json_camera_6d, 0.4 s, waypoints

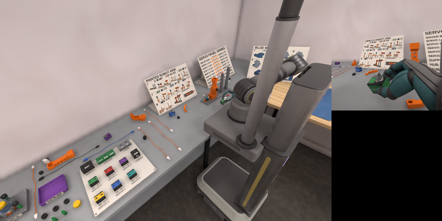R 441 -82 1127, -70 70 12, -57 -66 49, 19, tips 13 22 105, 20 54 105, 5 54 105. Base. Camera 785, -11 -78 -62
{"arm": {"position": [0.441, -0.082, 1.127], "rotation": [-0.425, -0.276, -0.862, -0.569, -0.659, 0.492], "gripper": 0.019, "thumb": [0.013, 0.022, 0.105], "index": [0.020, 0.054, 0.105], "middle": [0.005, 0.054, 0.105]}, "base": [0.000, 0.000, 0.000]}

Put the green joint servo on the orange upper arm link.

{"arm": {"position": [0.433, -0.162, 1.127], "rotation": [-0.281, 0.118, -0.952, -0.812, -0.559, 0.170], "gripper": 0.005, "thumb": [0.015, 0.043, 0.098], "index": [0.018, 0.042, 0.102], "middle": [0.005, 0.045, 0.101]}, "base": [0.000, 0.000, 0.000]}
